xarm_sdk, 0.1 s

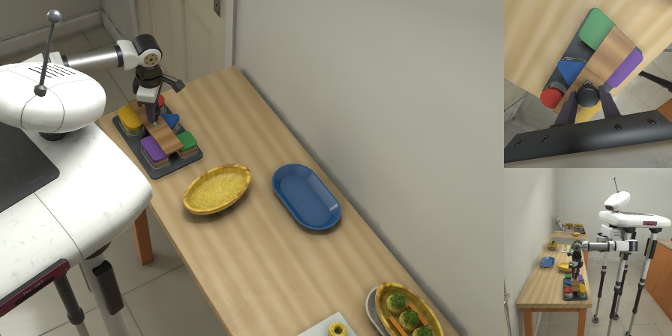R 550 255 114, -1 0 -100, -77 -64 0, 38. Base. Camera -113 -763 1418, 45 42 -79, 73 -69 5
arm.set_servo_cartesian([550.3, 255.1, 114.3, 179.8, 0.3, -50.5])
arm.set_gripper_position(295)
base.move(0.0, 0.0, 0.0)

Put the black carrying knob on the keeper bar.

arm.set_servo_cartesian([550.2, 255.0, 112.8, 179.9, 0.2, -50.6])
arm.set_gripper_position(222)
base.move(0.0, 0.1, 0.0)
